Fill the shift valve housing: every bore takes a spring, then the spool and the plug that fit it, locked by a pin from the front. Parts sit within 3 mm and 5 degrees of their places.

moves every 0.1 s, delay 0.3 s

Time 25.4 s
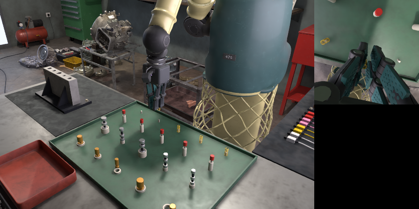C529 R500611452500600500426500567009e541458513

hold
R496500502
R490499505
R480498509
R472496513
R462492518
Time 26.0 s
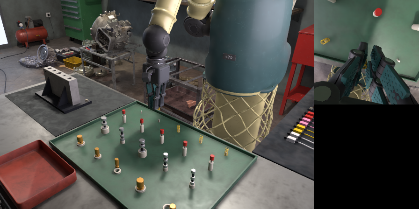C529 R500610452500600500426500567009e541458513

R457488521
R456486521
R457485521
R456483522
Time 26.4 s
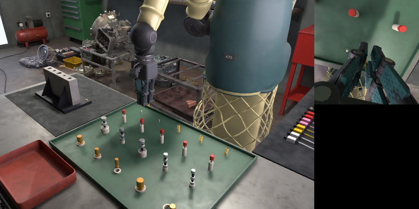C529 R488609458500600500426500567009e533456517

R455482522
R455482522
R455483522e483498516
R454483522e483499515
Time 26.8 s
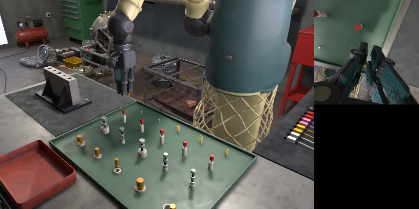C529 R469602467501600500426501567009e522454526

R453484521e479501516
R453489522e476503515
R453494522e474505513
R454497522e473507512
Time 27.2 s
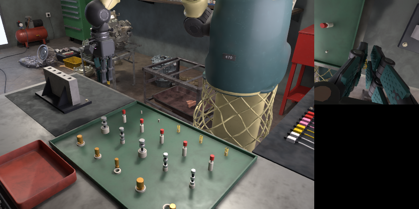C529 R449594477501600500426501567009e512453535

R456498522e474508512
R455498522e474509512
R455498522
R454498522
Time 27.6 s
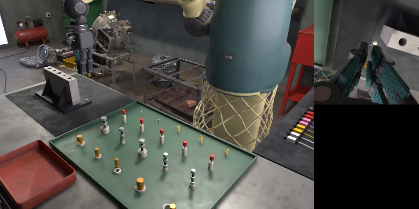C529 R428591487501600500426501567009e501455542

R453496522
R457497520
R461500519
R469502516
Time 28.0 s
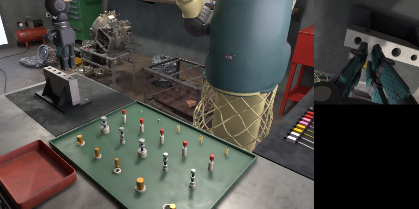C529 R408590497501600500426501567009e488459548

R477502512
R486502509
R493503505
R498502502
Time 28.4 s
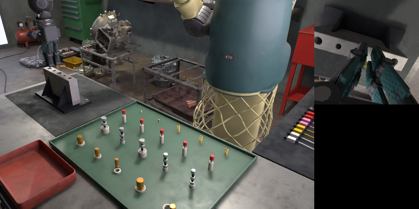C529 R391590505501600500426501567009e478464552

hold
R501499500
hold
hold
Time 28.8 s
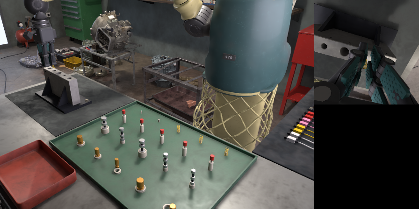C529 R386591508501600500426500567009e475466554

R501503499501500501500
R502506498
R502508498501500501500
R501508499
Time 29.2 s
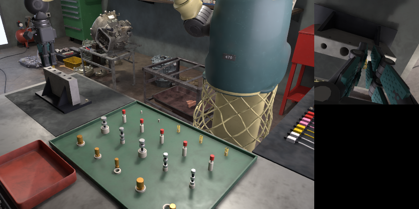C529 R386591508500600500426500567009e475466554

R500509500
R500510500
R500507500
R500503500
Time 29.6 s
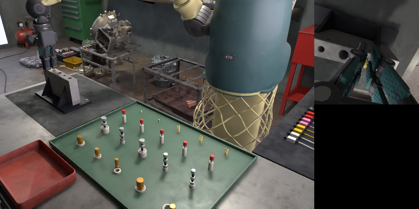C529 R387595507499600501426498567009e475467551

R501500500
hold
hold
hold
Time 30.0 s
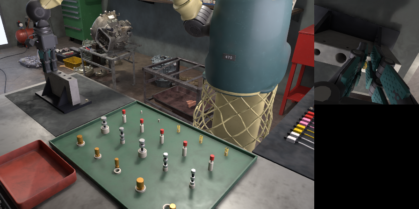C529 R386598507499600501426498567009e474469551

R500500500500500500521
hold
hold
hold
R502496499
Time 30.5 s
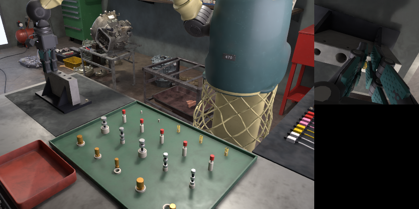C529 R386598507499600501426498567012e474469551

R503490498
R508486496
R517487492
R527491486
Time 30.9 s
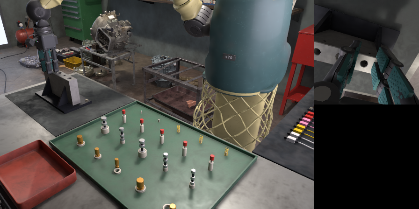C529 R387597507499600501426499567030e474468551

R537496482
R544499478
R547499473
R547498472
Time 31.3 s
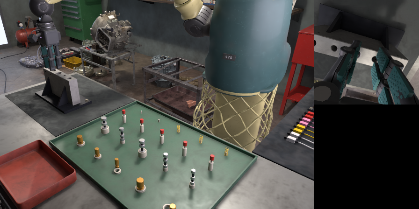C529 R393593503499600501426498567030e480464550

R548499473
R548499474
R548499474
R548501474
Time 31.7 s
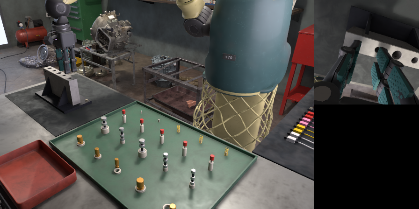C529 R413592493498600501426498567030e492459543

R547505475499500499500
R547508475
R547509476
R547509477
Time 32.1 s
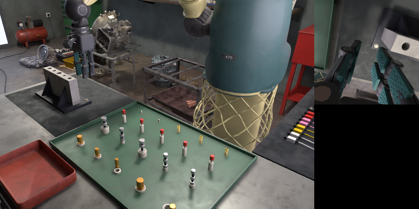C529 R434592481498600501426498568030e505455536

R546510476
R545511475
R546512475
R546512474
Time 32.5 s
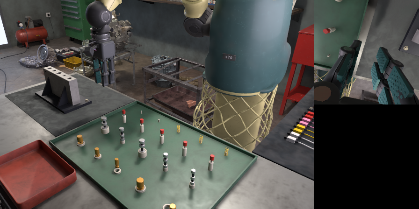C529 R454596471499600501426499568030e517454529

R546512473e526506480
R546512473e527507481
R547511474e527506483
R548510476499500499500e524506486
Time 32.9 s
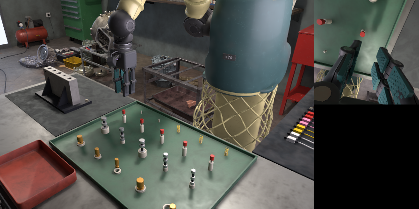C529 R474601459499600501426499567030e528455521

R547509476e511504491
R543508476e499504495
R538507477e499504495
R532510481e496506493
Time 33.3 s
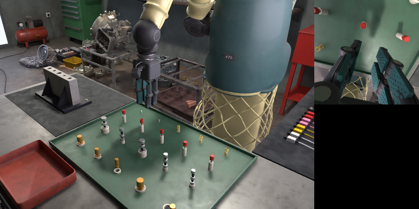C529 R495606448499600501426499567030e541458513

R527516485e493509489
R519519489e490510488
R510517493e489509491
R504510497
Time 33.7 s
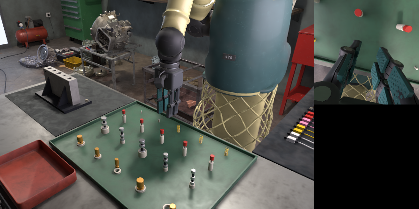C529 R512610439499600500426499568030e542460510

R502504500
hold
hold
hold
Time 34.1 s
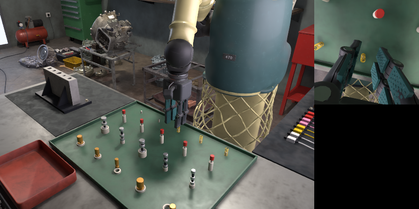C529 R517617435499600500426499568030e539464506

hold
R501505500
R502511500
R501514500
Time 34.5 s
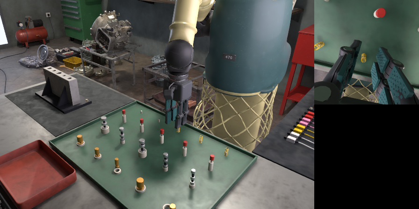C529 R518618435500600500426500568030e539464505

R501512500
R501508500
R500504500
hold
